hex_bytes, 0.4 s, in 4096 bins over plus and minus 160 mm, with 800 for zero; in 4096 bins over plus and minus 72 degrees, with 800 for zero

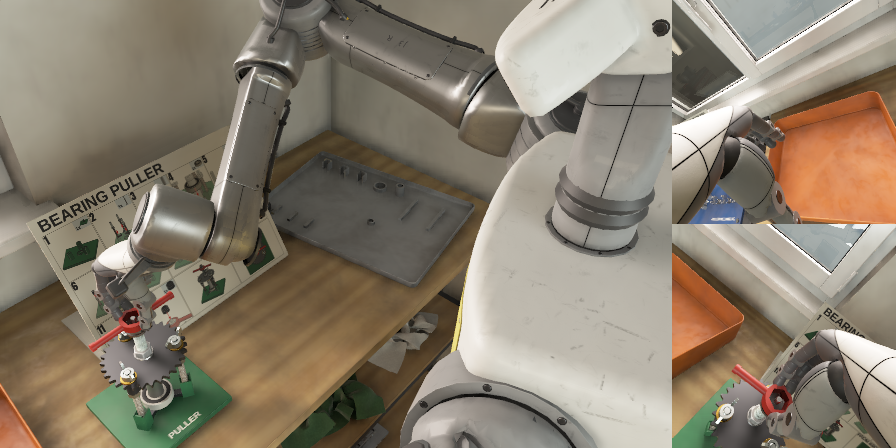R -292 634 572, -2 100 -4, -82 0 57, 30, tips 14 25 134, 26 71 136, 7 71 135, -11 47 61. L -447 513 244, 0 100 0, 95 0 -32, 104, tips 9 10 133, 25 -112 135, 6 -113 135, -11 -113 131. Base. Camera 854, 0 63 78, 100 0 0

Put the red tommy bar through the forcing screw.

7FB7F8874800800800DAB8008008008008008007FD80C807800800800800800800800800800000800800800800800800800800800800800800800800800
